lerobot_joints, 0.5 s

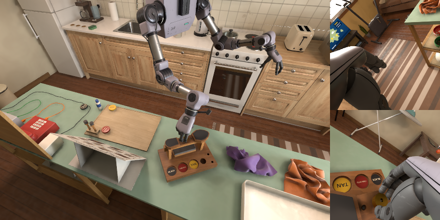R joints 24 5 75 -30 -86 69, 555 -406 175, -1 1 -100, 31 -95 -1, 23, tips 14 28 124, 22 66 125, 5 66 125, -12 43 56, -28 40 50. L joints 24 25 91 25 -78 0, 592 425 256, 0 0 -100, -100 0 0, 96, tips 15 12 123, 26 -105 124, 5 -106 125, -16 -106 122, -40 -102 103. Torso joints 757. Base. Camera 848 -807 892, -52 45 -72, 66 75 -1
{"right_j1.pos": 24.1, "right_j2.pos": 4.8, "right_j3.pos": 74.7, "right_j4.pos": -30.0, "right_j5.pos": -86.3, "right_j6.pos": 69.0, "right_grip.pos": 24, "right_thumb_x.pos": 14.4, "right_thumb_y.pos": 28.2, "right_thumb_z.pos": 123.9, "right_index_x.pos": 22.2, "right_index_y.pos": 66.0, "right_index_z.pos": 125.2, "right_middle_x.pos": 5.0, "right_middle_y.pos": 65.9, "right_middle_z.pos": 125.1, "right_ring_x.pos": -11.8, "right_ring_y.pos": 42.7, "right_ring_z.pos": 55.9, "right_little_x.pos": -27.8, "right_little_y.pos": 40.3, "right_little_z.pos": 50.4, "left_j1.pos": 24.1, "left_j2.pos": 24.7, "left_j3.pos": 90.8, "left_j4.pos": 24.7, "left_j5.pos": -77.9, "left_j6.pos": 0.4, "left_grip.pos": 100, "left_thumb_x.pos": 15.0, "left_thumb_y.pos": 12.0, "left_thumb_z.pos": 123.1, "left_index_x.pos": 25.9, "left_index_y.pos": -105.4, "left_index_z.pos": 124.4, "left_middle_x.pos": 5.0, "left_middle_y.pos": -106.2, "left_middle_z.pos": 125.3, "left_ring_x.pos": -16.1, "left_ring_y.pos": -106.3, "left_ring_z.pos": 121.7, "left_little_x.pos": -39.7, "left_little_y.pos": -102.0, "left_little_z.pos": 103.2, "t1.pos": 756.7, "forward.pos": 0.0, "left.pos": 0.0, "turn_left.pos": 0.0}

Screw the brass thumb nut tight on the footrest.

{"right_j1.pos": 13.7, "right_j2.pos": 19.7, "right_j3.pos": 92.0, "right_j4.pos": 14.6, "right_j5.pos": -69.2, "right_j6.pos": 7.8, "right_grip.pos": 37, "right_thumb_x.pos": 14.4, "right_thumb_y.pos": 21.2, "right_thumb_z.pos": 123.9, "right_index_x.pos": 23.2, "right_index_y.pos": 72.0, "right_index_z.pos": 125.2, "right_middle_x.pos": 5.0, "right_middle_y.pos": 71.9, "right_middle_z.pos": 125.1, "right_ring_x.pos": -11.6, "right_ring_y.pos": 40.4, "right_ring_z.pos": 64.0, "right_little_x.pos": -27.5, "right_little_y.pos": 38.0, "right_little_z.pos": 58.3, "left_j1.pos": 24.1, "left_j2.pos": 24.6, "left_j3.pos": 90.8, "left_j4.pos": 24.6, "left_j5.pos": -77.8, "left_j6.pos": 0.4, "left_grip.pos": 100, "left_thumb_x.pos": 15.0, "left_thumb_y.pos": 11.9, "left_thumb_z.pos": 123.1, "left_index_x.pos": 25.9, "left_index_y.pos": -105.4, "left_index_z.pos": 124.4, "left_middle_x.pos": 5.0, "left_middle_y.pos": -106.2, "left_middle_z.pos": 125.3, "left_ring_x.pos": -16.1, "left_ring_y.pos": -106.3, "left_ring_z.pos": 121.7, "left_little_x.pos": -39.7, "left_little_y.pos": -102.0, "left_little_z.pos": 103.2, "t1.pos": 756.7, "forward.pos": 0.0, "left.pos": 0.0, "turn_left.pos": 0.0}
